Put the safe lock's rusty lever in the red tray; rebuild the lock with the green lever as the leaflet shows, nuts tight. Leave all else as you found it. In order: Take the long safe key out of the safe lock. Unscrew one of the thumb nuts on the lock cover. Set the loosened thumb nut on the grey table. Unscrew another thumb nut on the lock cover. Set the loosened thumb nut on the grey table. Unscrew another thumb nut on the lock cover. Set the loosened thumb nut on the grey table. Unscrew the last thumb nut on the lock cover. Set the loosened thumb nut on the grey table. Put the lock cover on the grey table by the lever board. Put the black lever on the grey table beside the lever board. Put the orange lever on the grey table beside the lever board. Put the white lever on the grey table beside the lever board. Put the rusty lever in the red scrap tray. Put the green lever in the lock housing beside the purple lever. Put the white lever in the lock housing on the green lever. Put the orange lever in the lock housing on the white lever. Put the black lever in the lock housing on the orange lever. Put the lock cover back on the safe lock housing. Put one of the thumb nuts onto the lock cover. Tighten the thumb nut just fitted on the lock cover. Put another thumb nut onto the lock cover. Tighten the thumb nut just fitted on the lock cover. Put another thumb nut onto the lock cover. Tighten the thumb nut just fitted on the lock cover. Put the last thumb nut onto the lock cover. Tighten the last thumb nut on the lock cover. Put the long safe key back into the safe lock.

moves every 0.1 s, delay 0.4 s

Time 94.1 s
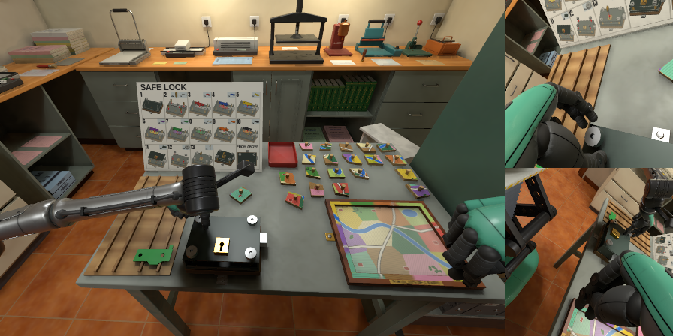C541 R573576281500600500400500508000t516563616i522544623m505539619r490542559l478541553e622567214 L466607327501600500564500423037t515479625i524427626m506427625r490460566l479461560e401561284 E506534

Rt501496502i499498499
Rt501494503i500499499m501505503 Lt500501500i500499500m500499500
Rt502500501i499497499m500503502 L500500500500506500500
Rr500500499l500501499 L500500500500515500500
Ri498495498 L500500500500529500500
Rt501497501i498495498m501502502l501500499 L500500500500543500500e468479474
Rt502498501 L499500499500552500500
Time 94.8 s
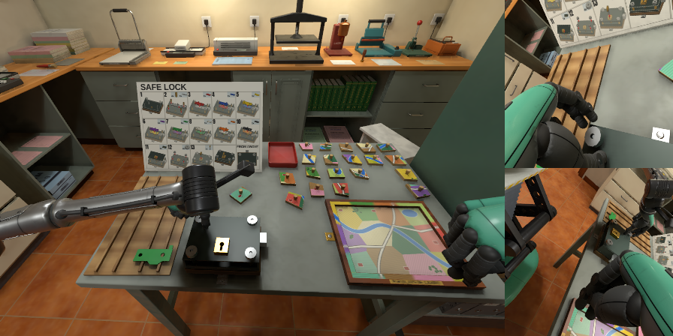C541 R573576281500600500400500508000t515563616i523545623m505539619r490542558l478541553e622567214 L467607327501600500561499421038t515480625i524427626m506427625r490460566l479461560e400560283 E506534

Rt501497501i497496498 L499500499500554500500
Rt501495502i498498499m500503502l501500501 L500500499500552499500
Rt500495502i497498499r500500501 L500500500500550499500
Rt501499500i497496498m500502501 L499499501500548499500
Rt501503498i497494497 L499499501500545498500
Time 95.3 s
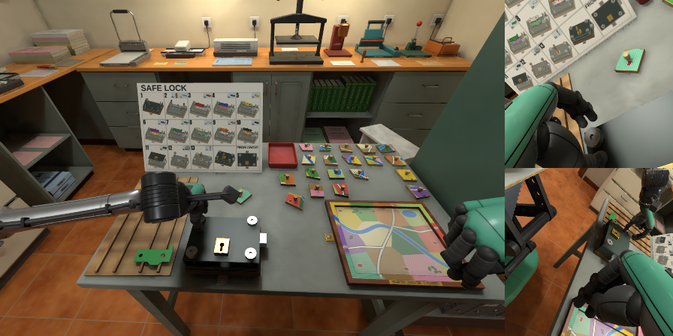C541 R573577281500600500400500508000t516562617i525547624m505541620r490542558l478541552e622567214 L467608328499600499490499401038t516480625i524426626m506426625r490460566l479461560e386552271 E506534

Rt502506497m500499500r500501499 L500499501500543498500
Rt502508495i496493497m500498499l500500499 L500500499500543499500
Rr500501498l500500498 L500500500500543499500
Rt502504498 L501500500500546499500e513505521
Rt503501500l500501499 L501500500500550499500e519507528
